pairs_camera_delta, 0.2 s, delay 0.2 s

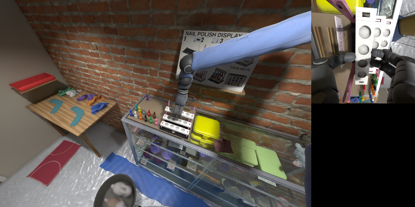R 169 68 753, 1 78 63, -42 57 -70, 36, tips 0 -30 158, 15 29 160, -15 29 160. Base. Head 0 40. Camera 1769, 0 -76 -65

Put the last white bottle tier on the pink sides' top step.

position x=+3 y=+2 z=+9 rotation rx=+0.0 ry=-0.4 rz=-0.3 grip=-15 thumb thumb_x=+0 thumb_y=+4 thumb_z=-1 index index_x=+0 index_y=-3 index_z=-1 middle middle_x=+0 middle_y=-3 middle_z=-1 | base forward=+0 left=+0 turn_left=+0.0 | head pan=+0.1 tilt=+0.0
